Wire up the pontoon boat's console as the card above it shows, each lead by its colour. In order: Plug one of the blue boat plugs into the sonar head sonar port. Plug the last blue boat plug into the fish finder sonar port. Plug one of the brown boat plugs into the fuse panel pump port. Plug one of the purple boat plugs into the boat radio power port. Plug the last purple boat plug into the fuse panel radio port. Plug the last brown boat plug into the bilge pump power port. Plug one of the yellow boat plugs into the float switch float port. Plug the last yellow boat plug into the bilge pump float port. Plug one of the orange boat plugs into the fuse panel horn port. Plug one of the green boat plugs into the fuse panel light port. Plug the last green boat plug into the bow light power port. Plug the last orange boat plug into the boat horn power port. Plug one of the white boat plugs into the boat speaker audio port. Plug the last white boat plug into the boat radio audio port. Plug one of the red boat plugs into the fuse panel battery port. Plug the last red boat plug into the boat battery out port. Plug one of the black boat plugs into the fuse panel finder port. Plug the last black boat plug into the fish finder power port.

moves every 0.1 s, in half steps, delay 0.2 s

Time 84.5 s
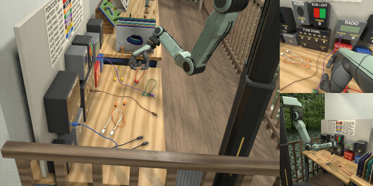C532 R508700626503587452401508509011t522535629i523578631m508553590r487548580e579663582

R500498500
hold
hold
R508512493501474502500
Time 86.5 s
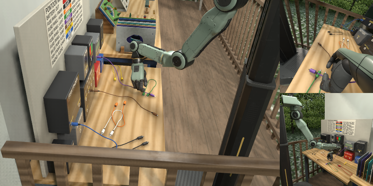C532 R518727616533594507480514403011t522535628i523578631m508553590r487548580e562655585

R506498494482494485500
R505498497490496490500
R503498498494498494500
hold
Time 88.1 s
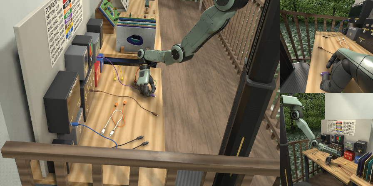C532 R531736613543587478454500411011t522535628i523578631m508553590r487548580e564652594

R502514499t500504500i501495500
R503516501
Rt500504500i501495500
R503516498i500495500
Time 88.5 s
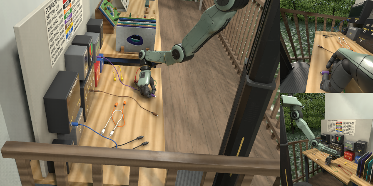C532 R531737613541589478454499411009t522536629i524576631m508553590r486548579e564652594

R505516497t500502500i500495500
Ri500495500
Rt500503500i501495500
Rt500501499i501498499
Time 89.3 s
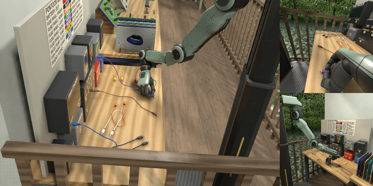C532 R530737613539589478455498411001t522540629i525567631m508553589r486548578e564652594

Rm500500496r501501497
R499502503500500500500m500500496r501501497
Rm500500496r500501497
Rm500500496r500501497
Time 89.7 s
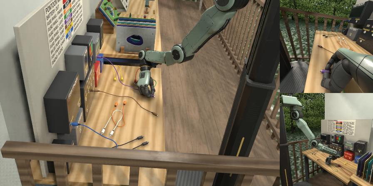C532 R530738613540589479455498411000t523541629i525567631m508552584r486550575e564652594

R500500500
Rm500500497r500501497
Rm500501498
Rt500504498i501497498m500500502r500499501
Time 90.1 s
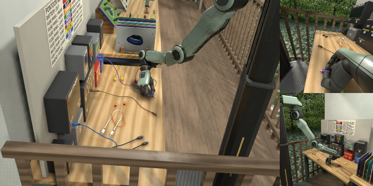C532 R530738613539590479455498411000t523541629i525567631m508552579r487551571e565653594

Rt500498500i500505499m500500507r500497507
Rt500494501i499510500m499500511r500497508
Rt499493501i498510500m499500509r500498508
Rt500495500r500500504
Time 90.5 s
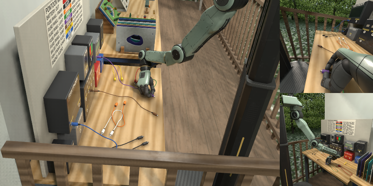C532 R530738614539589479455498411000t523541629i525568631m508552580r487550572e564652594

Rr500500505
Rt500500499
R502500499502500499500
R505494497508500498500
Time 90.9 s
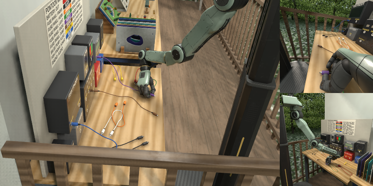C532 R530738614539589479455498411011t522535629i523578631m508552589r487548579e564652594

R507488496514498501500
R509484495518496508500
R506476494520494511500r500500499
R502470496521494513500r500500498
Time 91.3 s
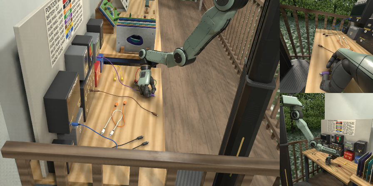C532 R531736614539591484455503411011t522535628i523578631m508552589r487548582e568656589

R501470497521494513500
R501478497514496508500
R501490497506498503500
hold
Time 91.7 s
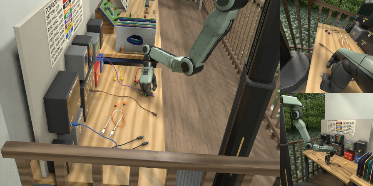C532 R531730613530595501458514410011t522535628i523578631m508552589r487548580e576662577

hold
hold
R500494500
R500480500e499482503
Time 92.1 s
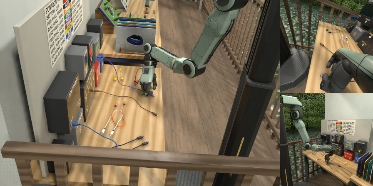C532 R531729613528596504459516410011t522535628i523578631m508552589r487548580e578663575

R500466500e499464503
R500460500e498456501
R500464500e498458501
R500476500e498470501
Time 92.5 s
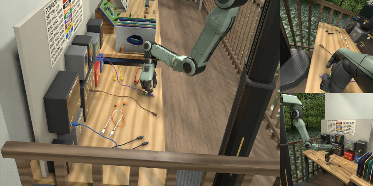C532 R531725613528596504459516410011t522535628i523578631m508552589r487548580e578659575

hold
hold
hold
R500498500
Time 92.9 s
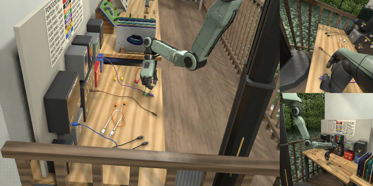C532 R531719613528596504459516410011t522535628i523578631m508552589r487548580e577653575

hold
B503500500
B512500500
B524500500
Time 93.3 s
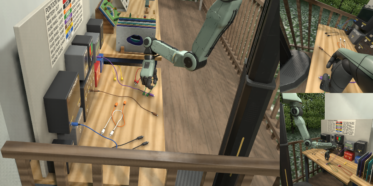C532 R531719613528596504459516410011t522535628i523578631m508552589r487548580e577653575

B531500498
B527500497
B514500498
hold
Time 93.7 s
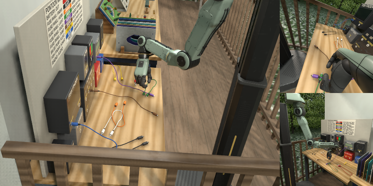C532 R522719615528596504459516410011t522535628i523578631m508552589r487548580e569653577

hold
hold
hold
hold
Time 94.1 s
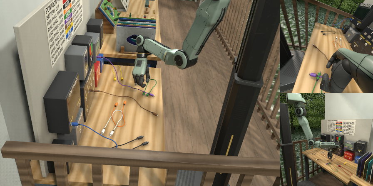C532 R520719617528596504458516410011t522535628i523578631m508552589r487548580e565653579

hold
hold
R507518496494484494500
R509542495485466486500
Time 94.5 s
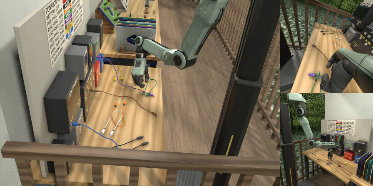C532 R519719617528596504459516410011t522535628i523578631m508552589r487548580e565653579

R505540497483466482500
R503522498484478484500
R504510495484484484500
R504506495484486484500
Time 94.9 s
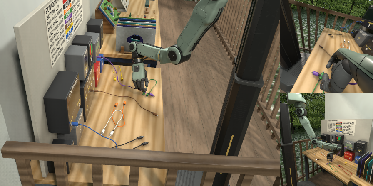C532 R521726616538593501479509403011t522535628i523578631m508552589r487548580e558650585

R502504496489490488500
R499502498494496494500
R500500500
R502498499500500500500
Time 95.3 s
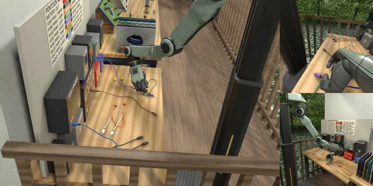C532 R522728615548588495489500401011t522535628i523578631m508552589r487548580e548643593

hold
R500500500
hold
hold
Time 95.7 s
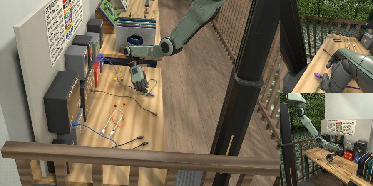C532 R522727614548588495489500401011t522535628i523578631m508552589r487548580e547642593

hold
R504502500500498500500
R519514501500486500500
R532528500500474500500
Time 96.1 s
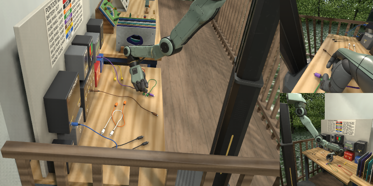C532 R522728615548588495489500401011t522535628i523578631m508552589r487548580e547642593

R537532497500468500500
R537532497500470500500
R527530499500482500500
R513524499
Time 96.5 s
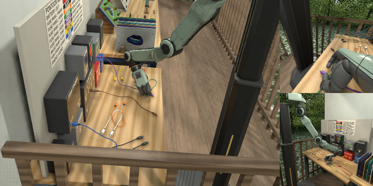C532 R528733615548588503506500400011t522535628i523578631m508552589r487548580e548644591

R504516500
R502510499
R498504497
R494502494
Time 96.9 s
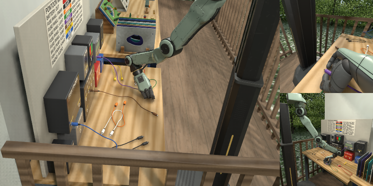C532 R532738615548588506514500401011t522535628i523578631m508552589r487548580e548643591

R489502497
R485500502t500501500i500498500
R489500501t500505500i501495500
R496504500
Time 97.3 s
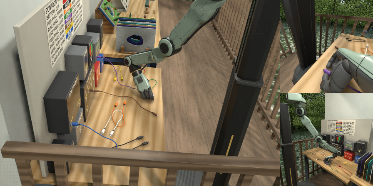C532 R531739614548588507514500401011t522535628i523578631m508552589r487548580e546642592

R500504500i501495500
R502504499i500495500
Ri500495500
Rt499502500i500498500
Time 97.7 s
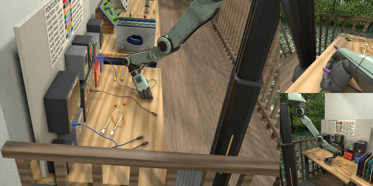C532 R530739615547588507514500401005t523538629i524573631m508552589r487548580e544641593

Rt499500499i500498499
Rt500504498i501495497m500500497r500500497
Rt500506498i502493497m500500496
Rt500506498i501493497r500500496
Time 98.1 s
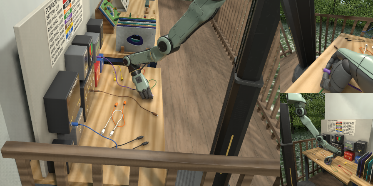C532 R530739614547588506514500401004t523538628i524571631m508552589r487548579e544641593

Rm500500496r500500497
Rt500506498m501500496r500500497
Rr500500497
Rm500500496r500501497
